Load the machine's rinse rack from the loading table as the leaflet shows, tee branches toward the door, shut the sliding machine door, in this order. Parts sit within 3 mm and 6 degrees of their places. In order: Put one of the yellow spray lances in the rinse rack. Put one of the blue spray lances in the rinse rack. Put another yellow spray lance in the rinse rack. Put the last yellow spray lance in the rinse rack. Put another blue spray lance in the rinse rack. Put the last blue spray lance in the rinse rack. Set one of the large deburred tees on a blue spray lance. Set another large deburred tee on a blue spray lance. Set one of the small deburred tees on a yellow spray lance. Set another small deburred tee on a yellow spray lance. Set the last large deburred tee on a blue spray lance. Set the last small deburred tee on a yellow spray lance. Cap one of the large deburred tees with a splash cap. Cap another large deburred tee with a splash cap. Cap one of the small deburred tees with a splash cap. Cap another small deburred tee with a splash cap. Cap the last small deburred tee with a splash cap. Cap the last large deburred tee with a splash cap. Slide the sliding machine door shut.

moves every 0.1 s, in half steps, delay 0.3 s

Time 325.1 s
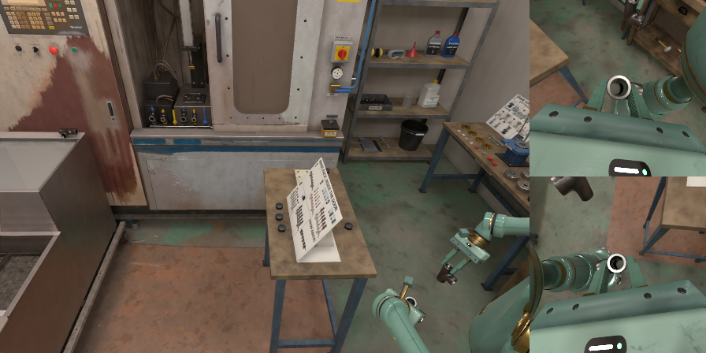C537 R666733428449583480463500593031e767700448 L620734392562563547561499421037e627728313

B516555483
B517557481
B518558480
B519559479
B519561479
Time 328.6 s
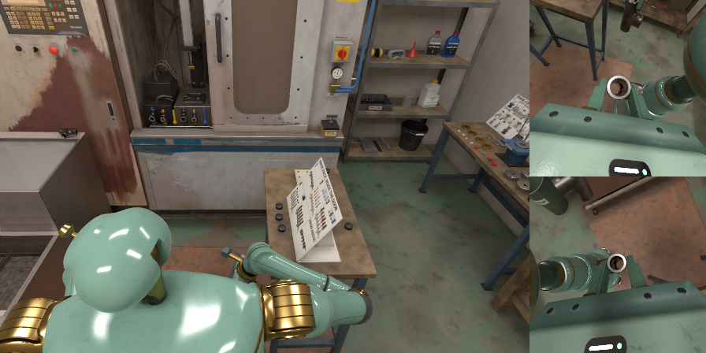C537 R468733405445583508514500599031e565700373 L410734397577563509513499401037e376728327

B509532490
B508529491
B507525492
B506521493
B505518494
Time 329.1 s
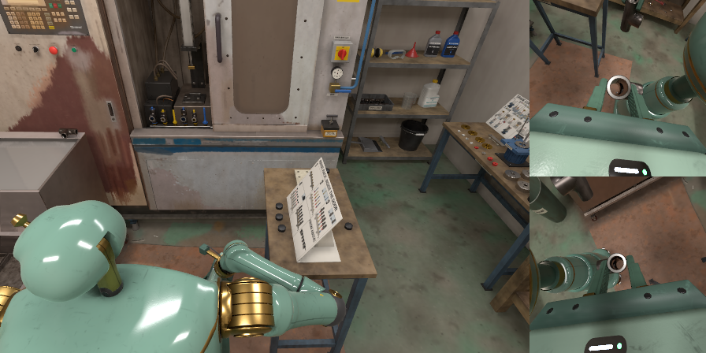C537 R452733407446583510518500598031e546700372 L393734402577563506509499400037e356728334

B504515496
B503511497
B502507498
hold
hold
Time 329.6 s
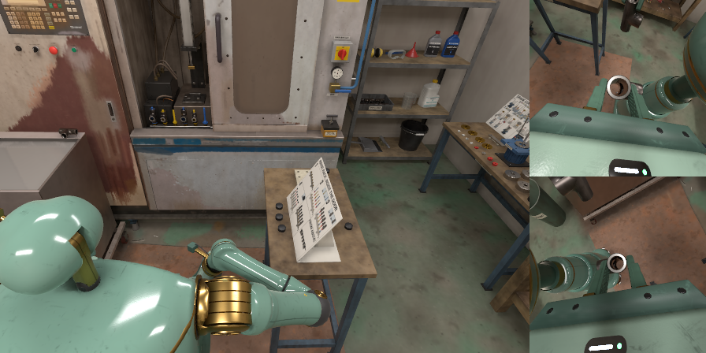C537 R444733409446583512520499598031e536700371 L385734405578563505507499400037e345728338

hold
hold
B501501500
B503501500
B504501500
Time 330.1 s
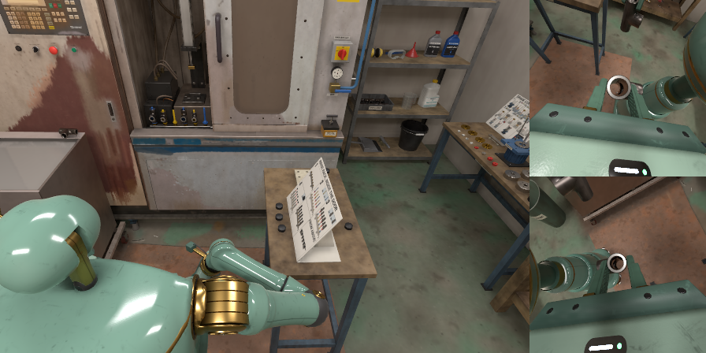C537 R442733409446583512521499598031e534700371 L384734405578563504506499400037e343728339

B505501500
B507501500
B508502500
B509502500
B511503500
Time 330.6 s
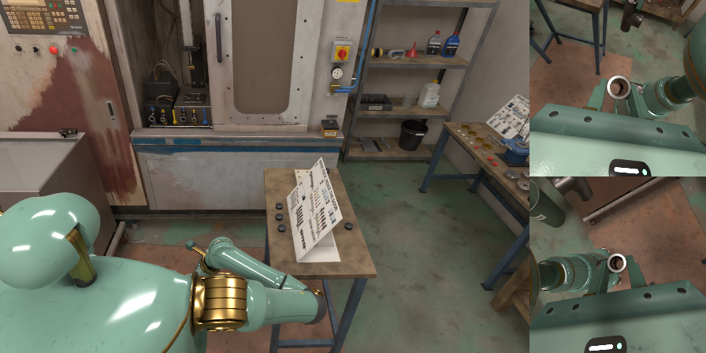C537 R442733411446583512521499598031e534700373 L383734407578563504506499400037e342728341

B512503500
B513503499
B515503499
B516504500
B517504500
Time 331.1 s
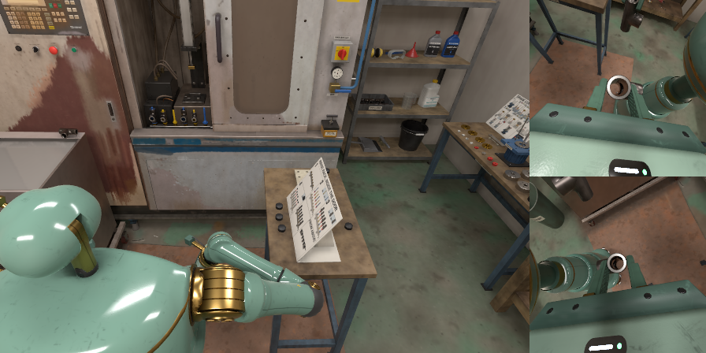C537 R440733417446583512521500598031e532700378 L382734413578563504506499400037e341728346

B518504500
B519505500
B520505500
B521505500
B523505500
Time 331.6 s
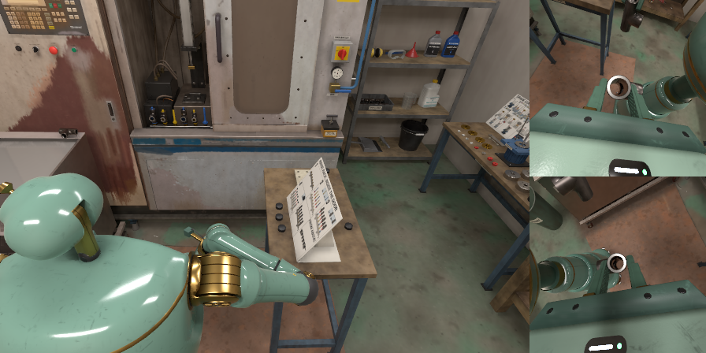C537 R438733426446583512521499598031e530700386 L379734422578563504506499400037e339728355

B524506499
B525506499
B526506500
B527507500
B528507499
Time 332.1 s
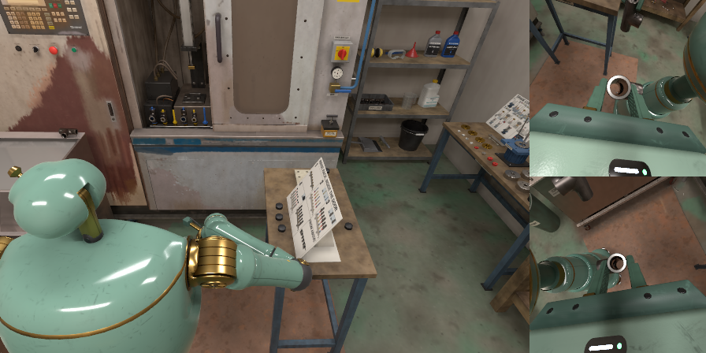C537 R434733438446583512521500598031e527700398 L376734434578563504506499400037e335728366

B528507499
B529507500
B531507500
B532507500
B534508500
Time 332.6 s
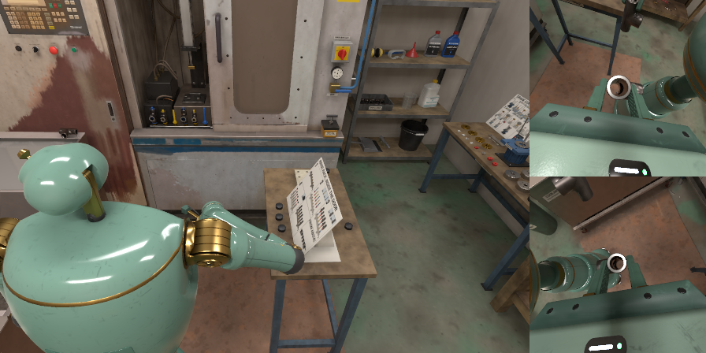C537 R430733452446583512521500598031e522700412 L372734448578563504506499400037e331728381

B533508499
B533508499
B533508500
B535509500
B536509499
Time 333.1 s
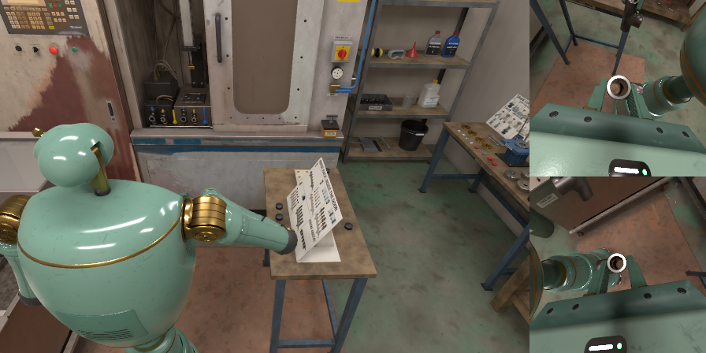C537 R426732469446583512521499598031e519700428 L367733465578563504506499400037e326728396

B536509499
B537509500
B537509500
B538509499
B538509499
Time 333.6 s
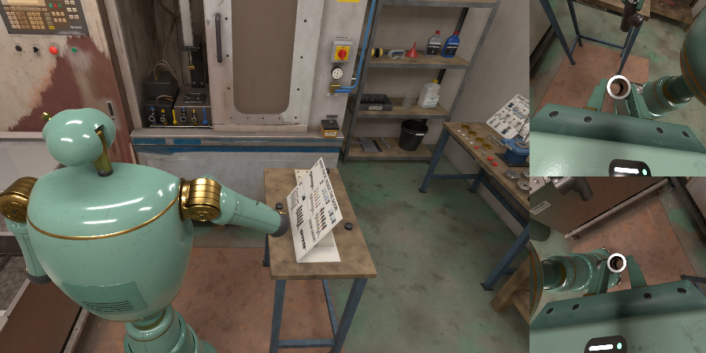C537 R420732489446583512521500598031e513700446 L362734485578563504506499400037e321728415

B539509500
B539509500
B539509499
B540509499
B540510500
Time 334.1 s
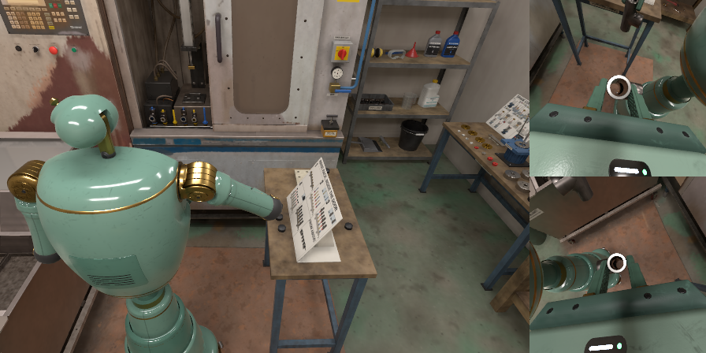C537 R415732509446583512521500598031e508700467 L356734505578563504506499400037e315728435

B540510500
B540510499
B540510499
B540510500
B541509500
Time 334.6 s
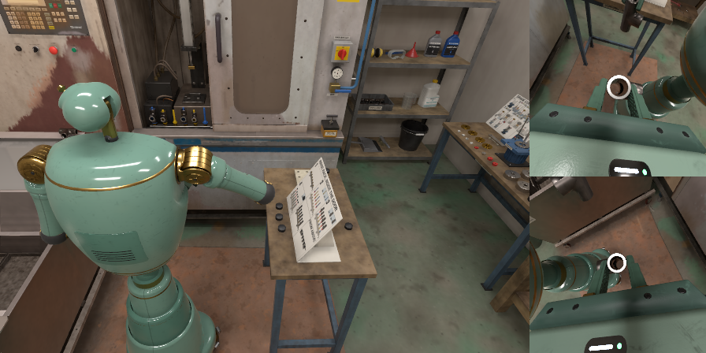C537 R410733528446583512522500598031e502700488 L351734525578563503505499400037e309728456

B541509499
B540510499
B540510500
B540509500
B540509499
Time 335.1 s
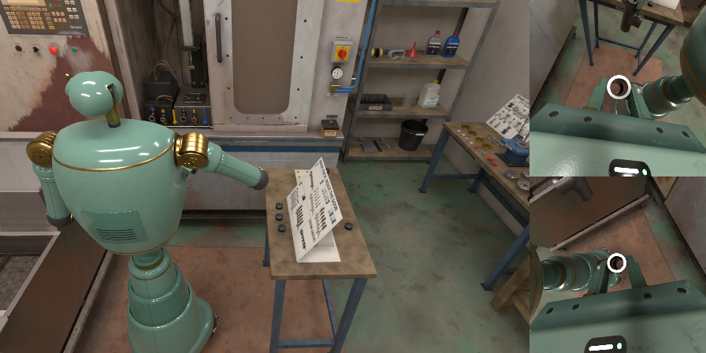C537 R403733552446583512522500598031e496700509 L345734549578563503505499400037e304728478

B539510499
B539510499
B539509500
B538509500
B538509499
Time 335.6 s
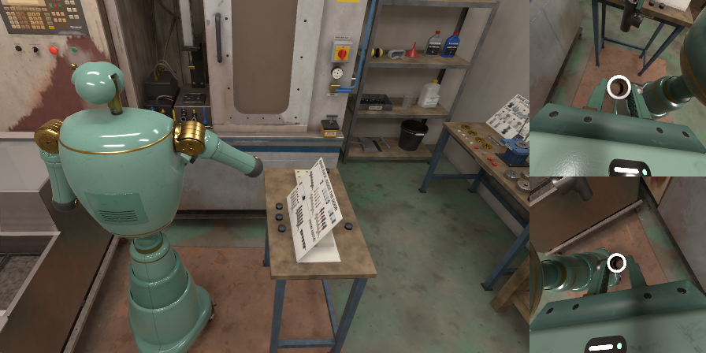C537 R398733573446583512522500598031e490700530 L339734570578563503505499400037e298728500

B538509499
B537509500
B536509500
B536509499
B535508499
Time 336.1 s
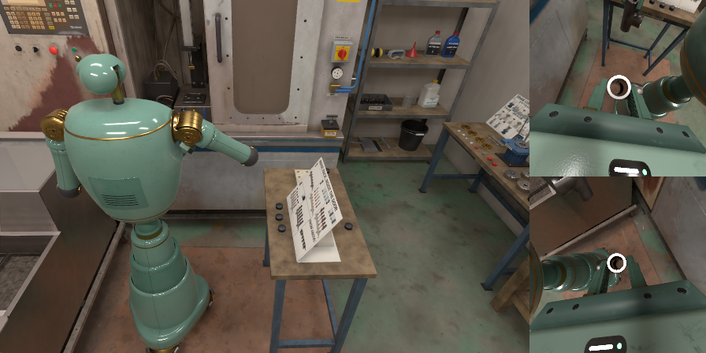C537 R392733593446583513522500597031e485700550 L334734590578563503505499400037e292728520

B535508500
B534508500
B533508500
B532508499
B532508499
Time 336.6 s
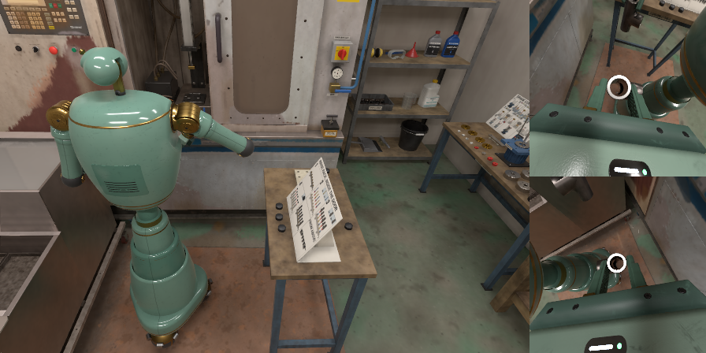C537 R387733612446583513522500597031e480700569 L329734609578563503505499400037e287728539

B531507500
B530507500
B529507500
B528507499
B527507499
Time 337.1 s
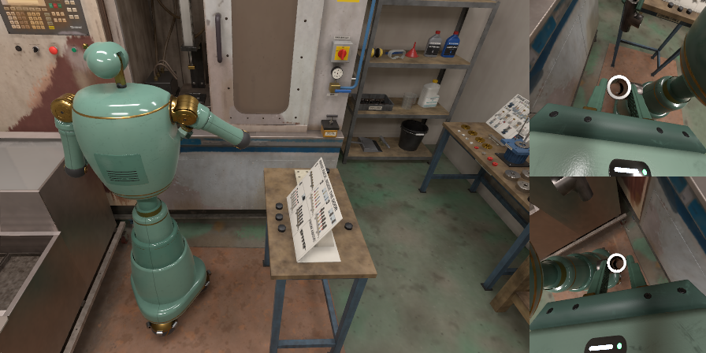C537 R383733629446583513523500597031e475700586 L324734626578563503504499400037e283728557

B526506500
B525506500
B524506500
B523505500
B522505500
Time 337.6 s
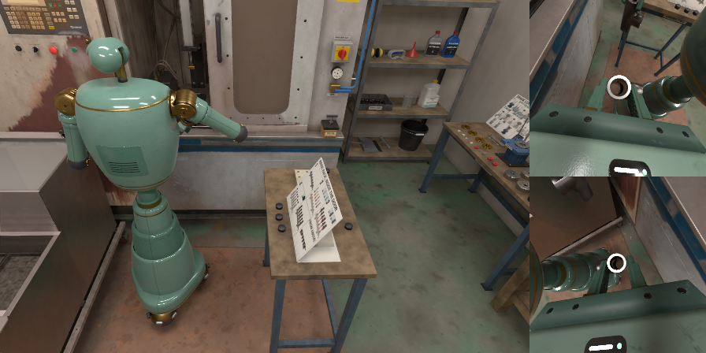C537 R379733644446583513523500597031e471700601 L321734641578563503504499400037e279728572

B520505499
B519505499
B518504500
B517504500
B516504500
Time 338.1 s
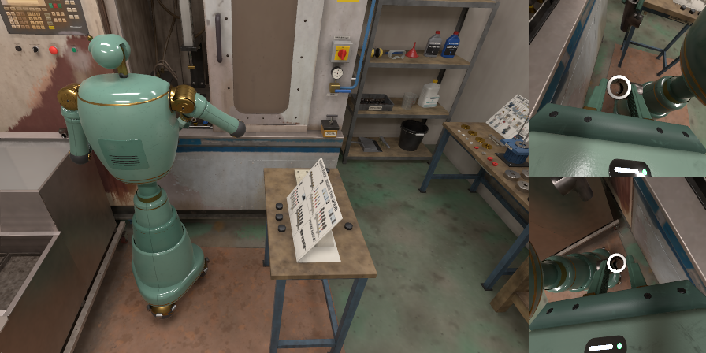C537 R376733656446583513523500597031e468700613 L318734653578563502504499400037e275728584

B515504500
B514503500
B513503500
B511503500
B509502500
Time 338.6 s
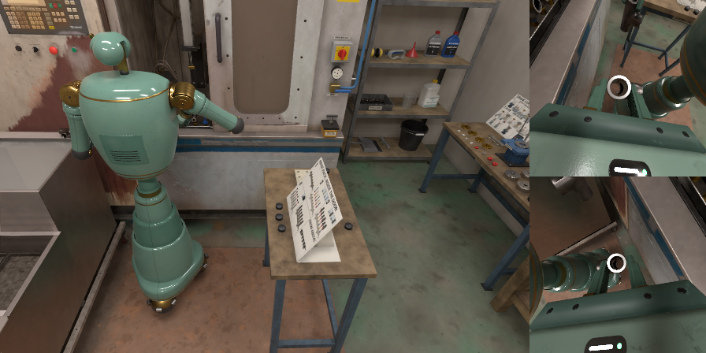C537 R374733663446583513523500597031e466700622 L316734661578563502504499400037e273728593

B508502500
B507502500
B506501499
B505501499
hold
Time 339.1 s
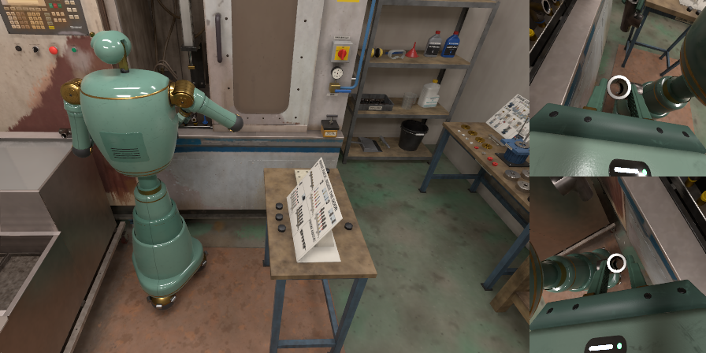C537 R372733669446583513523500597031e464700627 L314734667578563502504499400037e272728599

B501500500
hold
hold
hold
hold
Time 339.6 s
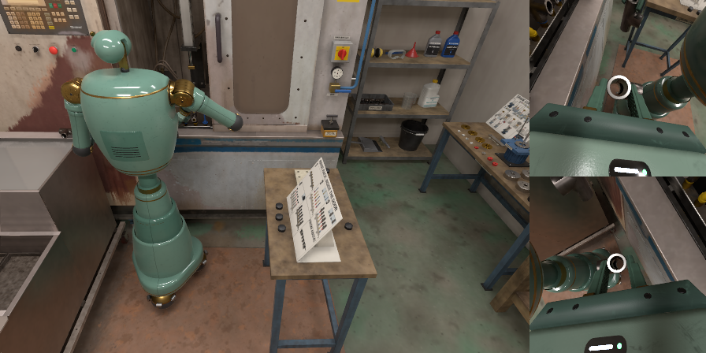C537 R372733671446583513523500597031e464700629 L314734668578563502504499400037e271728601

hold
R498496506 L501500498
R496492516
R491486531500502500500
R485480543500504500500
R482472557500506500500
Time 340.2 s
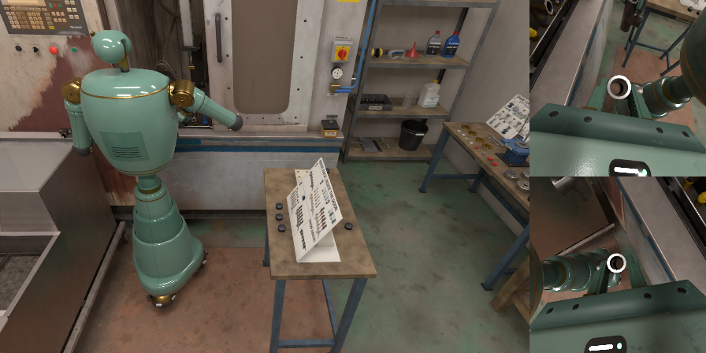C537 R372732672446583513523500597031e464700630 L314734668578563502504499400037e271728601

R482468563502506501500
R479466565502506501500
R479466565
R478468567502504501500
R480476567502504501500e460492545
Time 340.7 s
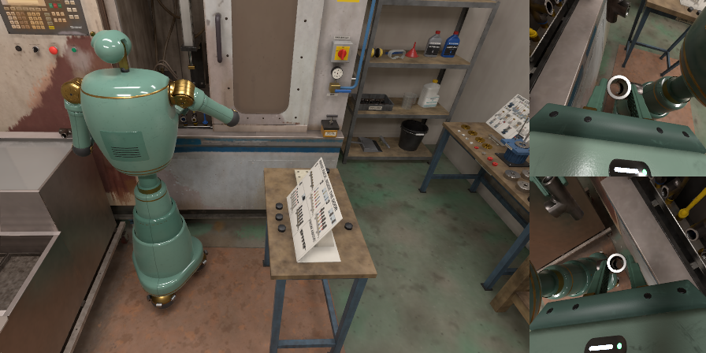C537 R369726682447584514526500597031e458699641 L314733668578563502504499400037e271728601

R478488568500504500500
R476496572
R476500572
R478502573
R479504575
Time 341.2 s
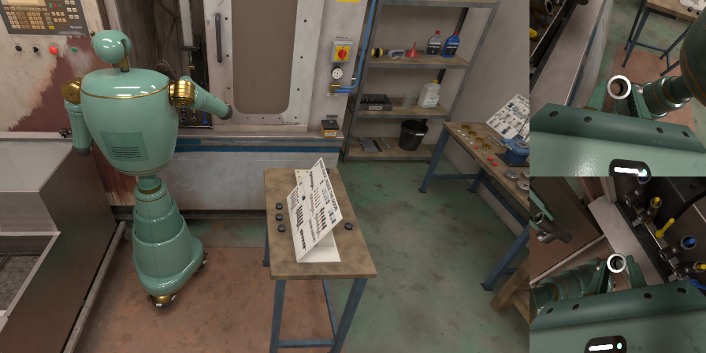C537 R362717703448584517530500596031e447696655 L314733668578563502504499400037e271728601

R483506577
R487508578
R491510578
R497508569
R498506559
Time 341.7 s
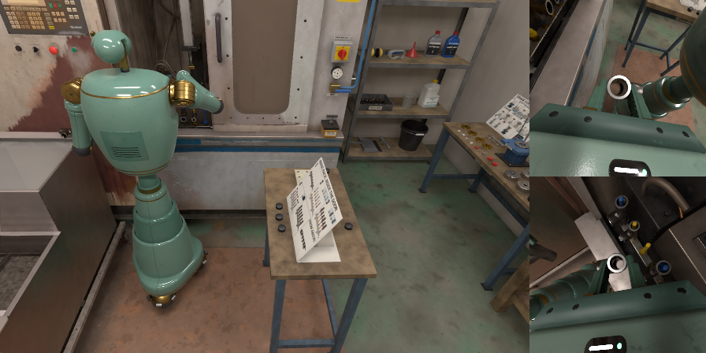C537 R356717723448584516530500596031e434693665 L314733668578563502504499400037e271728601

R500506540
R500506523
R500504511
hold
hold
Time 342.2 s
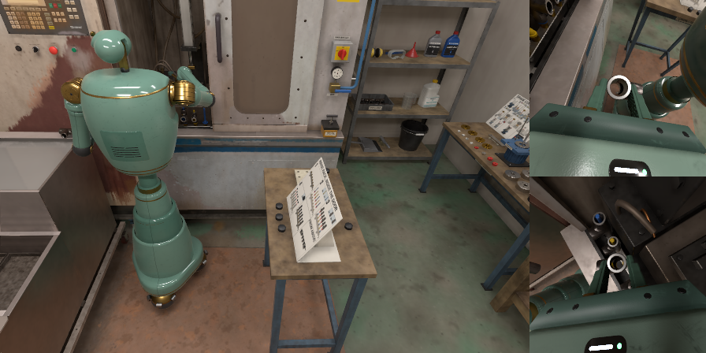C537 R354719740448584516530500595031e423688672 L314733668578563502504499400037e271728601

hold
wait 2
R501506498
R501508496
hold
R501504498
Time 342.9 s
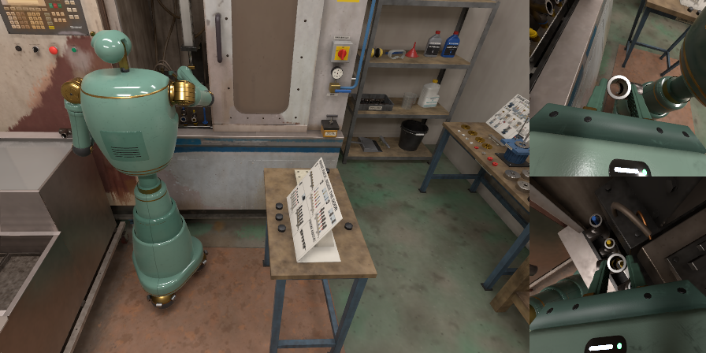C537 R354719742448584517530499595031e422687672 L314733668578563502504499400037e271728601

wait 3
R500506500
R498508499499500502500
R497510501
R497512503499498502500
R499514502
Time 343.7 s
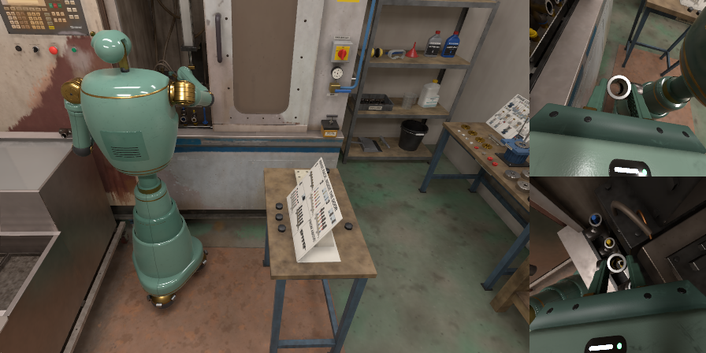C537 R354720742448584517530499595031e422688672 L314733668578563502504499400037e271728601

R500514500502496501500
R501514498502494501500
R501514498500494500500
R500514500500494500500
R500514500500494500500
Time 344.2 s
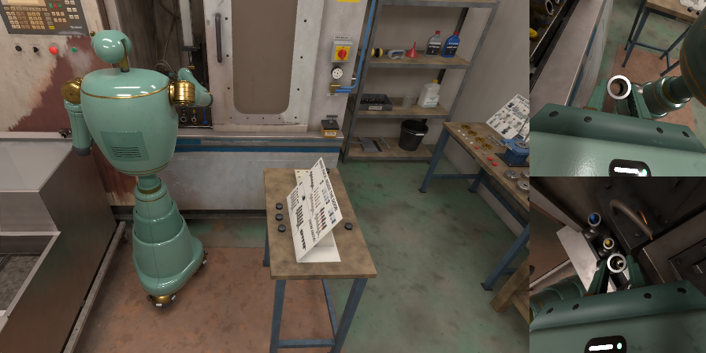C537 R354722742447583516529500596031e420688672 L314733668578563502504499400037e271728601

R499514497500494500500
R501514498500494500500
R501514498500494500500
R501514498500494500500
R501516498500494500500
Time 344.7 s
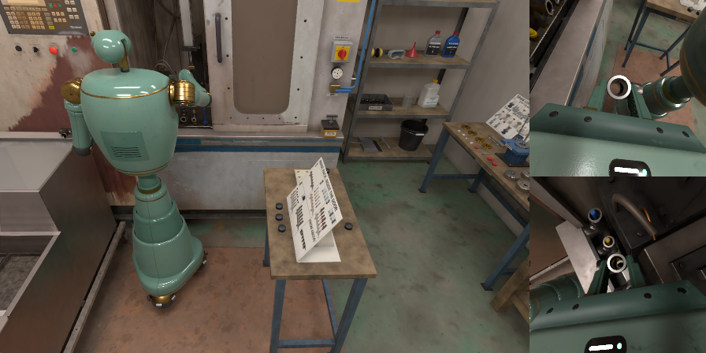C537 R353725742446583513523500597031e418688672 L314733668578563502504499400037e271728601

R501516498500494500500
R501514498500494500500
R501514498500494500500
R501514498500494500500
R501514498500494500500
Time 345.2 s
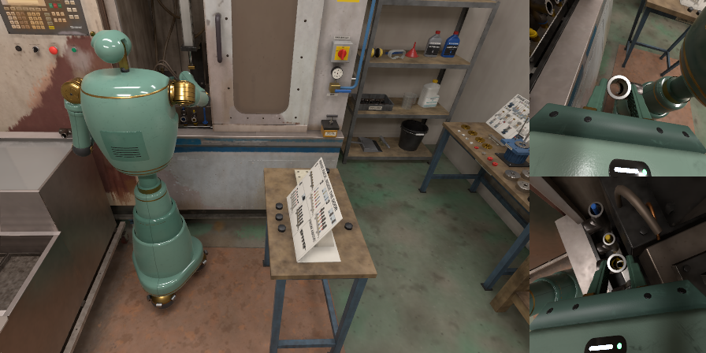C537 R353728742446583509517500599031e416688672 L314733668578563502504499400037e271728601

R503514499500494500500
R503514499499494502500
R501514498501494503500
R499514497502496501500
R499514497500496500500
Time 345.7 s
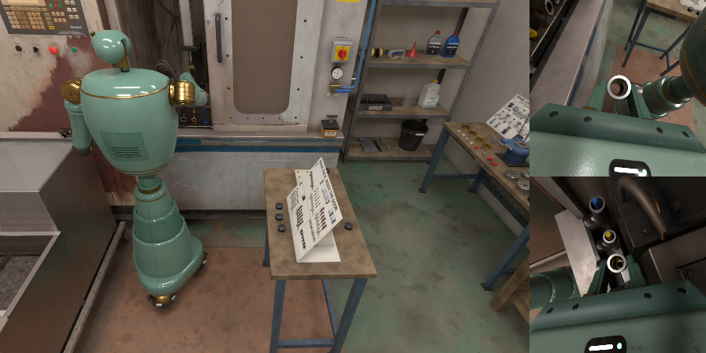C537 R353732742445583506511500599031e414688673 L314733668578563502504499400037e271728601

R498514499500494500500
R500514500500494500500
R503514499500494500500
R503514499500494500500
R501514498500494500500
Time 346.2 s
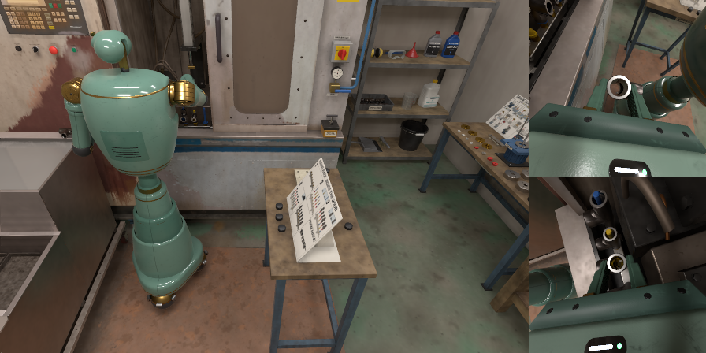C537 R353734742444583504507500600031e412688673 L314733668578563502504499400037e271728601

R501514498500494500500
R501514498500494500500
R501514498500494500500
R501514498500494500500
R503514499
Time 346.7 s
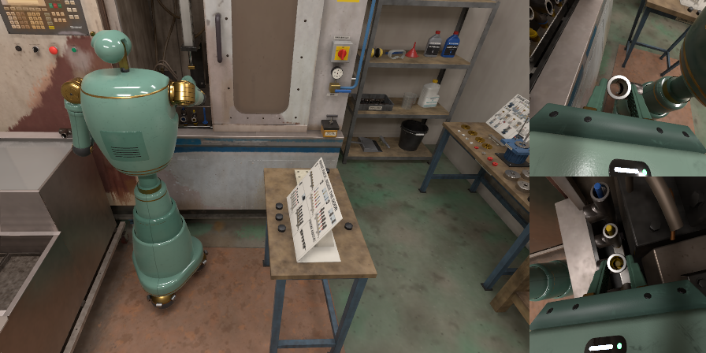C537 R353738742444583500500500600031e409686674 L314733668578563502504499400037e271728601

R500514500
R501516498
R501514498
R503516499
R500514500500498500500
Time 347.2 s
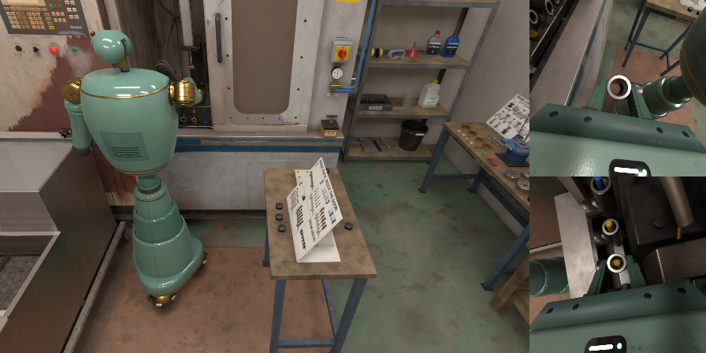C537 R354740742444583498496500600031e406685675 L314733668578563502504499400037e271728601

R500514500
R500514500
R501516498
R501512498
hold
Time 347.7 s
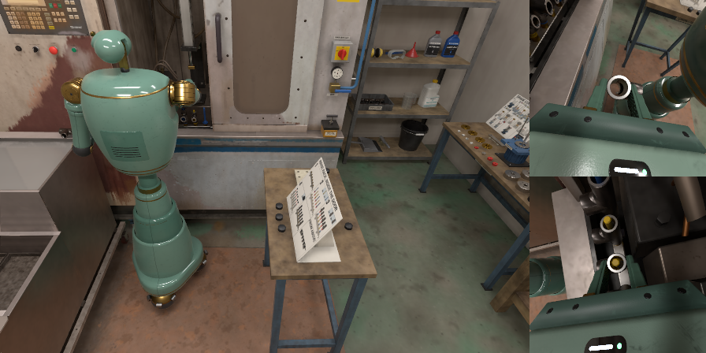C537 R353744742444583497495500600031e403684675 L314733668578563502504499400037e271728601

hold
hold
R500500500
hold
hold
R500502500
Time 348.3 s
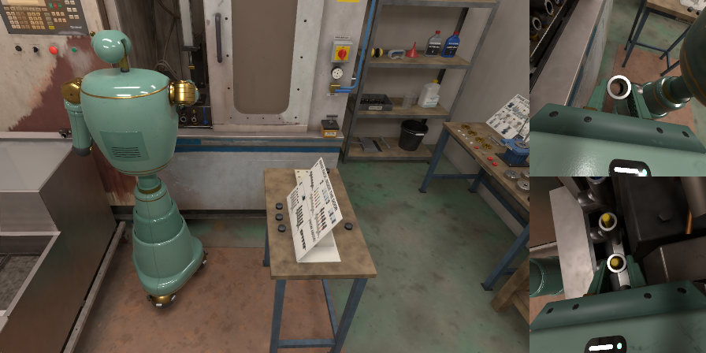C537 R353745742444583498496500600031e402683675 L314733668578563502504499400037e271728601

R500504500502500501514
R500504500502500501511
R501506498500500500500
R501506498
hold
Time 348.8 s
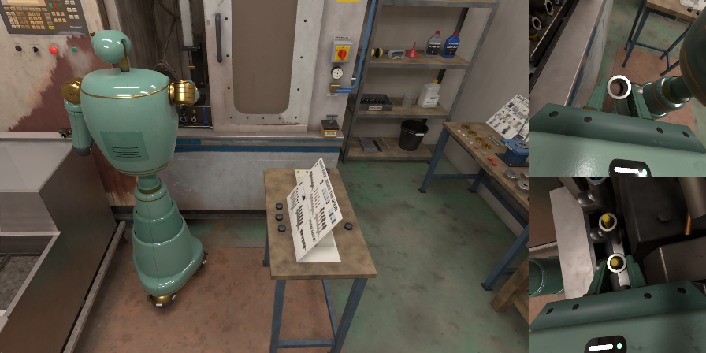C537 R353745743444583498496500600040e402683675 L314733668578563502504499400037e271728601

hold
R499500497
R499492496
R500472494
R500452494500502500500
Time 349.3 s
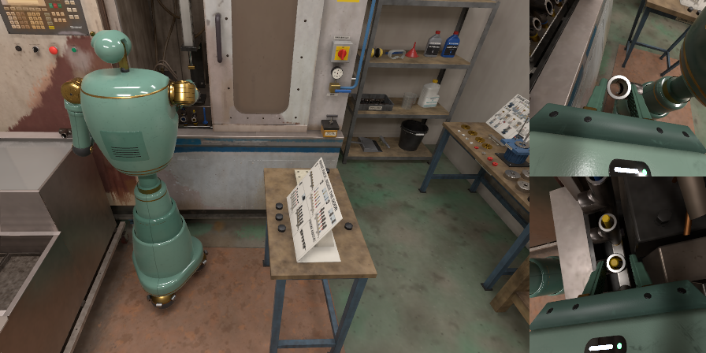C537 R353745743444583498496500600042e402683675 L314733668578563502504499400037e271728601

R501442485500508500500
R502446471499514497500
R509458452497524497500
R511470438495532496500
R514478431493534495500
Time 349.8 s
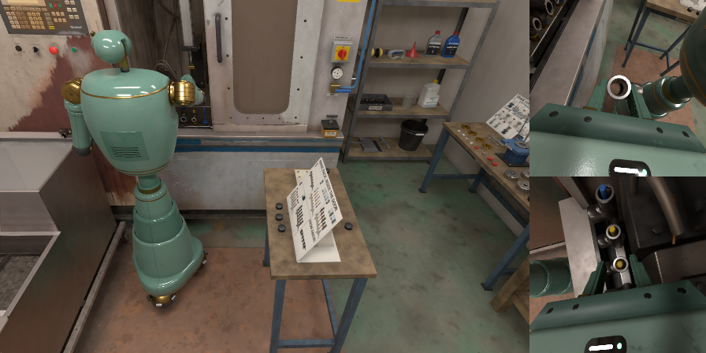C537 R353734741445583499498499600042e411687674 L314733668578563502504499400037e271728601

R514484431493534495500
R519498428495532496500
R524508426496530494500
R527514425496530494500
R525516424495530496500
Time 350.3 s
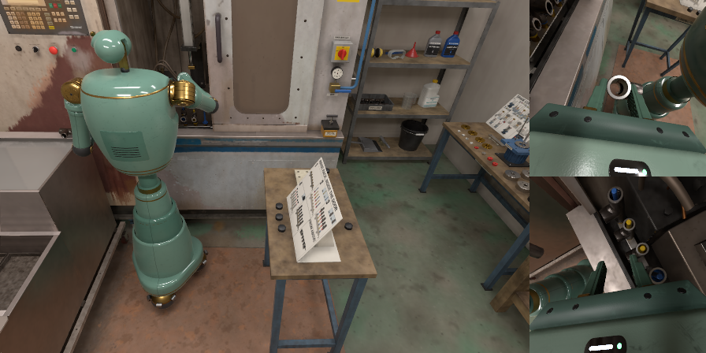C537 R356725726450586512526502596042e430695665 L314733668578563502504499400037e271728601

R528518423493530495500
R531518424493530495500
R538522429496530494500
R544526435496530494500
R553534447496530494500
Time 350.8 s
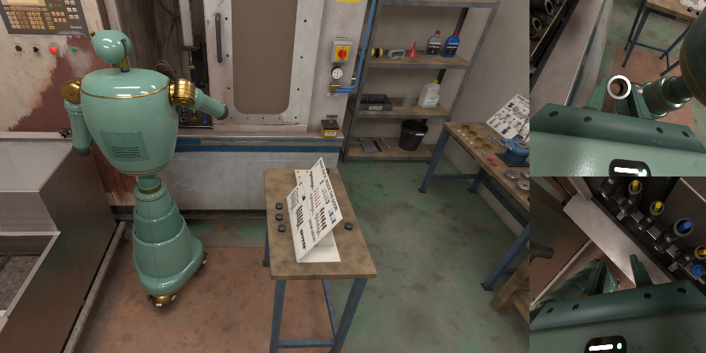C537 R363726708458588521550503587042e444698655 L314733668578563502504499400037e271728601

R562542458496530494500
R567544462496530494500
R569542461496530494500
R569540461496530494500
R567540462496530494500
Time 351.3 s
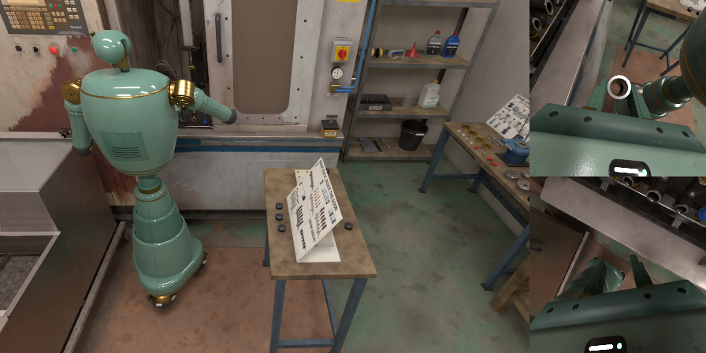C537 R376733690471591529574502567042e456699643 L314733668578563502504499400037e271728601

R563538467496526494500
R555534471497522497500
R539524480497516497500
R524516487499510497500
R511510493
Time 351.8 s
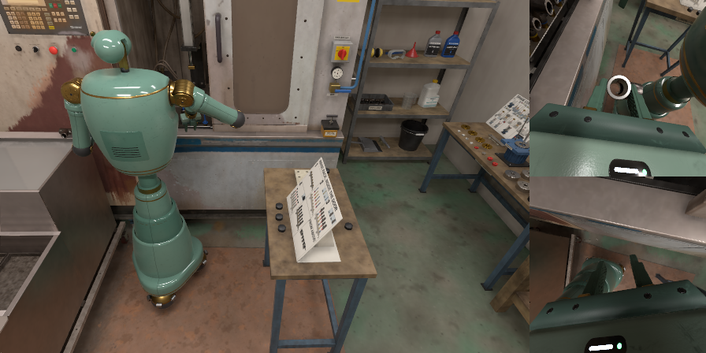C537 R393741681483593532589501546042e468695630 L314733668578563502504499400037e271728601

hold
hold
hold
B501497500
B502488501
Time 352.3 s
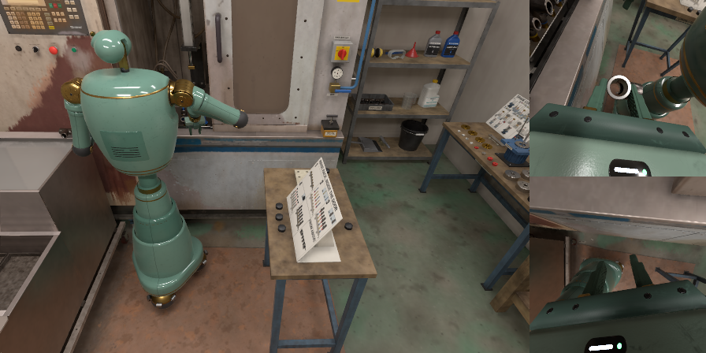C537 R401745677488594532593500537042e471693625 L314733668578563502504499400037e271728601

B504477502
L506502500 B506466503
B508457503
B509453503
B510452503
